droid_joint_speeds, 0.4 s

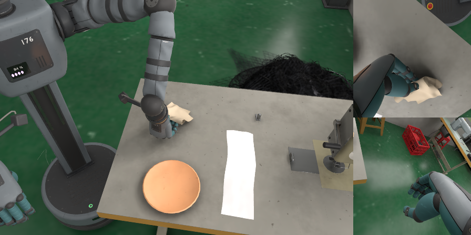R joints 76 61 -76 134 -129 84 -108, 410 -161 143, 0 0 -100, 100 0 0, 28, tips 15 25 124, 21 68 125, 4 68 125, -12 68 122, -28 71 109. L joints -64 146 23 106 -79 57 173, 324 304 33, -41 74 -54, -25 48 84, 0, tips 15 -39 125, 21 -53 126, 4 -52 125, -12 -47 122, -28 -49 110. Torso joints 664. Camera 828 -33 782, -51 38 -77, 60 80 1

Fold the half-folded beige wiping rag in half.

[0.00, 0.00, 0.00, 0.00, 0.00, 0.00, 0.00, 0.71, 0.000, 0.000, 0.000, 0.000, 0.000, 0.000, 0.000, 0.000, 0.000, 0.000, 0.000, 0.000, 0.000, 0.000, 0.000, -0.01, 0.02, 0.01, -0.02, 0.02, 0.02, 0.00, 1.00, 0.000, 0.000, 0.000, 0.000, 0.003, -0.002, 0.000, 0.000, 0.000, 0.000, 0.000, 0.000, 0.000, 0.000, 0.000, 0.000]
